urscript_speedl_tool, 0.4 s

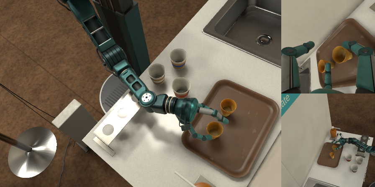R 132 790 295, 83 47 -31, -44 88 15, 84, tips 0 -50 153, 44 25 152, -43 25 153. Camera 1830, -14 86 48, 99 17 0

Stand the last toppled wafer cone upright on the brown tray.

speedl(in_tool([0.002, -0.094, -0.084, 0.00, 0.00, 0.00]), a=5)
rq_move(109)
set_thumb([0.000, 0.000, 0.000])
set_index([0.000, 0.000, 0.000])
set_middle([0.000, 0.000, 0.000])
